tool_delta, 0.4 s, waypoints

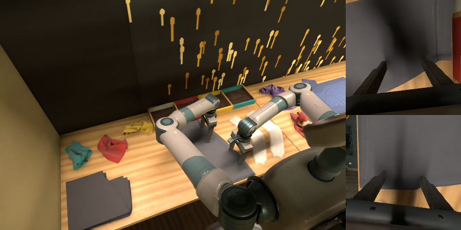R 347 1057 662, -2 100 -1, -34 0 94, 88. L 194 1050 830, -2 100 0, -30 0 95, 88. Base. Camera 1097, -1 73 68, 100 1 0

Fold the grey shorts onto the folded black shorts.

R502516483500505501493 L582461482502505509493 B500500500
